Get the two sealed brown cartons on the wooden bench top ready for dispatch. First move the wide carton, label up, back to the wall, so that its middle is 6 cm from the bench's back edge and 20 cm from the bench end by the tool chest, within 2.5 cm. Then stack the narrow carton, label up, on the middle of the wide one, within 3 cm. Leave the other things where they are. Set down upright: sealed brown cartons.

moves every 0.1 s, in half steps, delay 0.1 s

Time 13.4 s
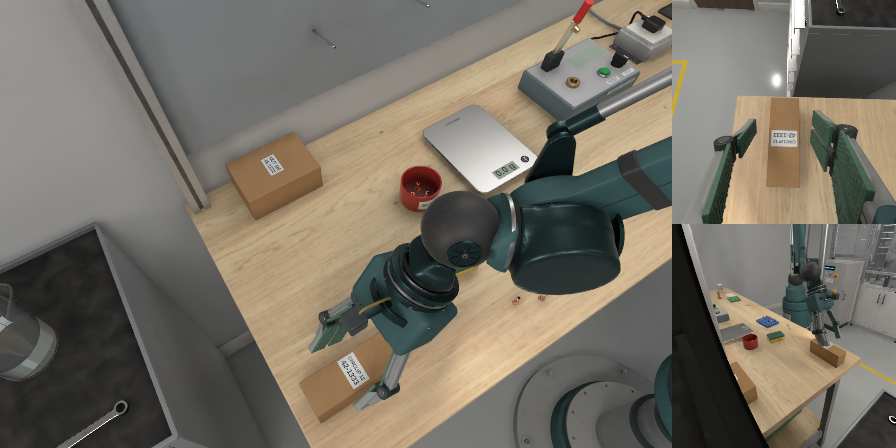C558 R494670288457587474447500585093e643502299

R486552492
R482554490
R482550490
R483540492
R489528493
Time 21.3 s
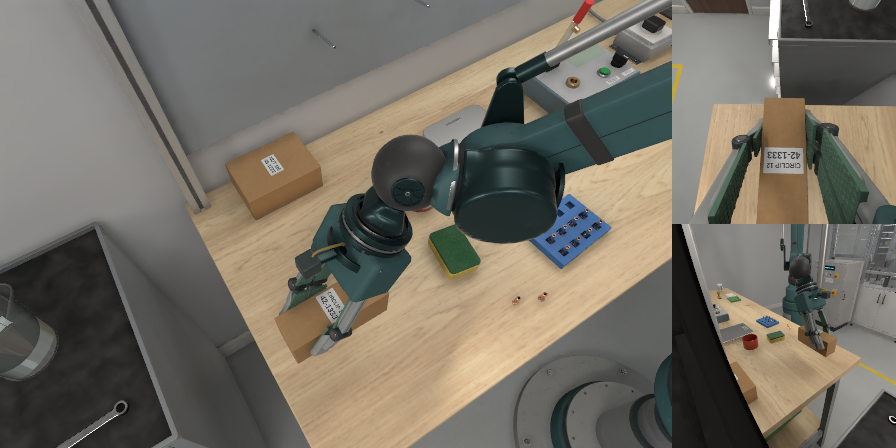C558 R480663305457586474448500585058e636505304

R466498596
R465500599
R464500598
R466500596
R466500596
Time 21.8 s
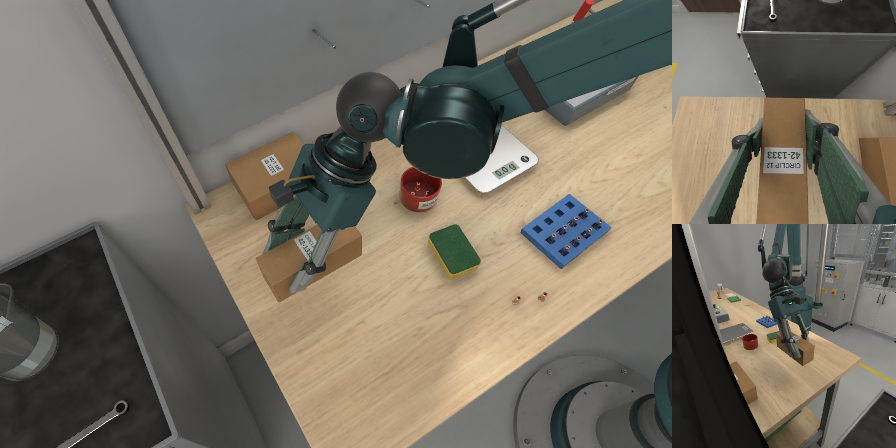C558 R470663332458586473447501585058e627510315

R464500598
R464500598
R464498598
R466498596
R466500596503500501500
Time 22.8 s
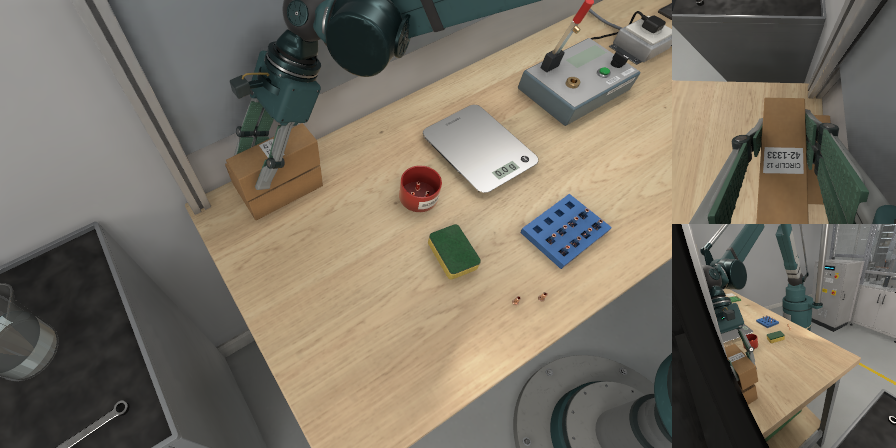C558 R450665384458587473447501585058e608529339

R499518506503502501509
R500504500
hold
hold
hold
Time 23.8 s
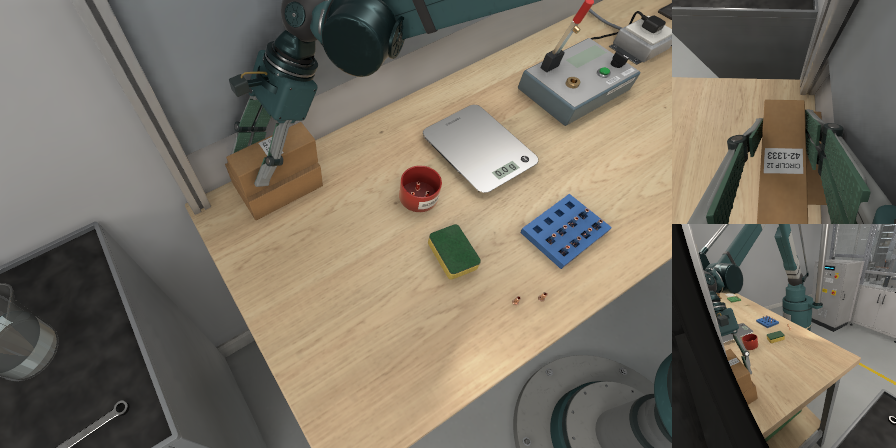C558 R449666387458587474448500585068e607530341

R501434497
R504422495499500503500
R510422489499502503500
R528440469499508506500
R545460444495512508500
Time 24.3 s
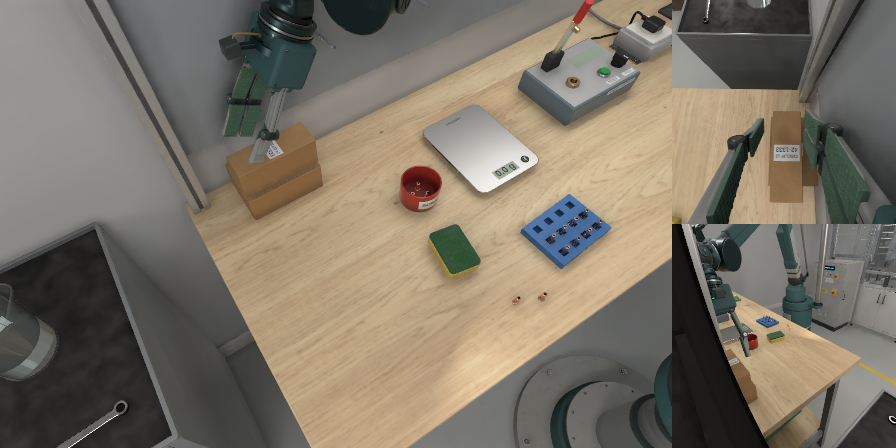C558 R451647385457587474449500586068e614524337

R557474432496514509500
R557482432496514509500
R556484435495512508500
R548488445496510505500
R535492457497506502500
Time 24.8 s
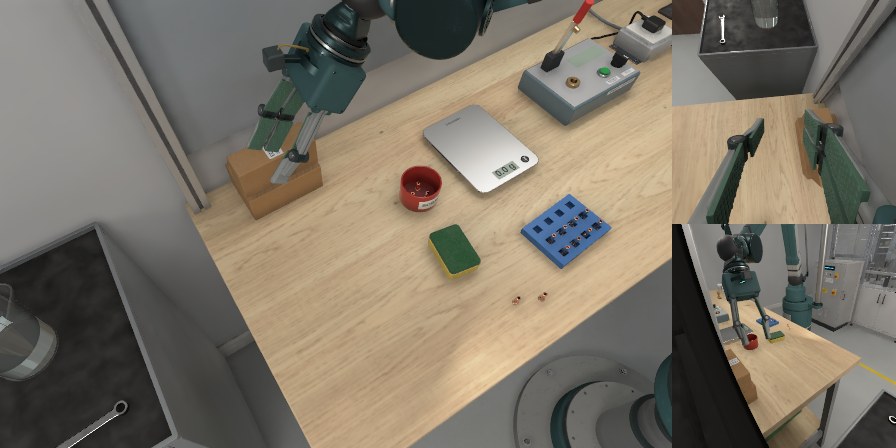C558 R466641368447582478461499592068e633509324

R523494472496504500500
R510496486
hold
hold
hold
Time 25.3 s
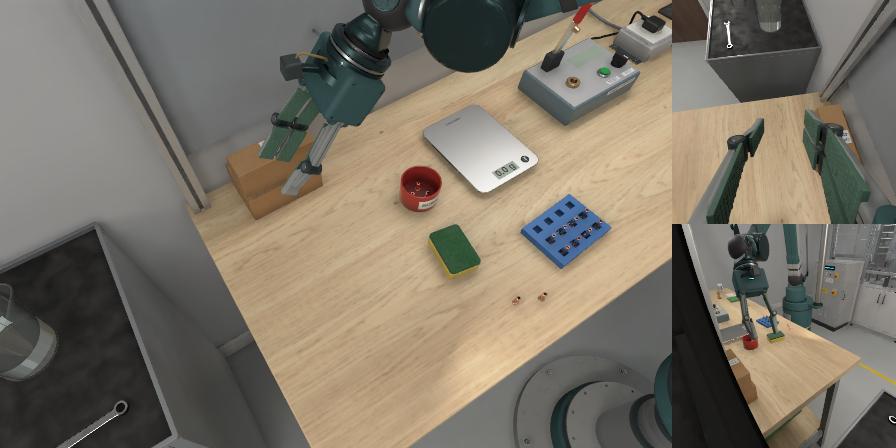C558 R470640362445581479463500593068e640505320

hold
hold
hold
hold
hold
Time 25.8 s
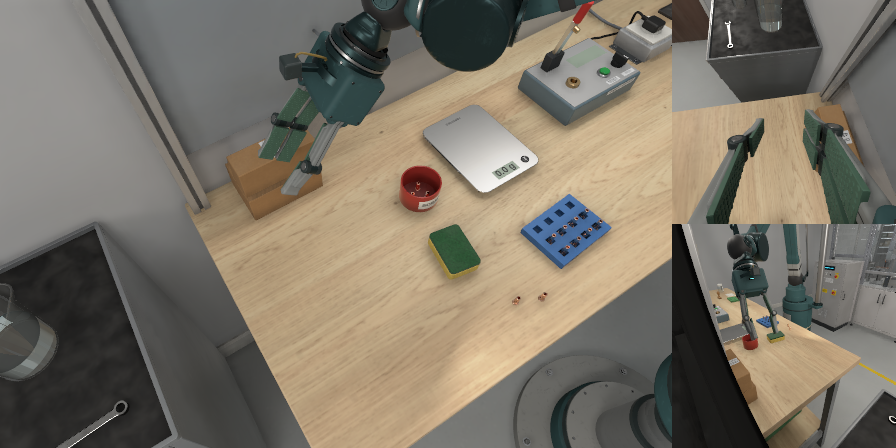C558 R470640362446581478463500593068e639505320

hold
hold
hold
hold
hold
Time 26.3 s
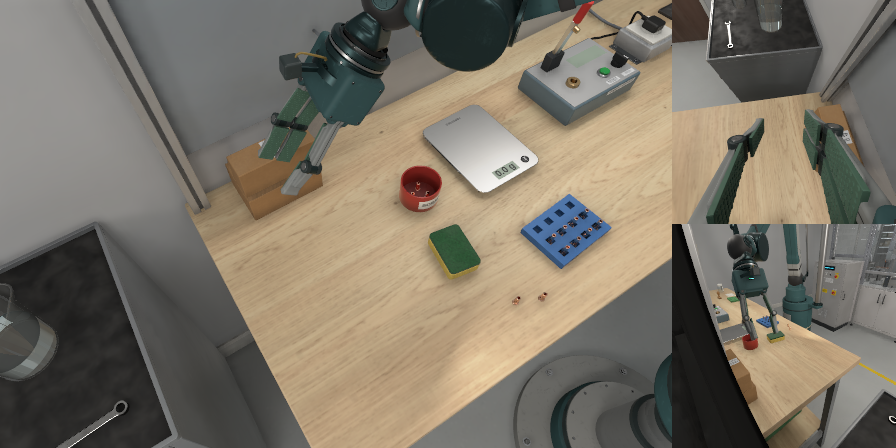C558 R470640362446581478463500593068e639505320

done
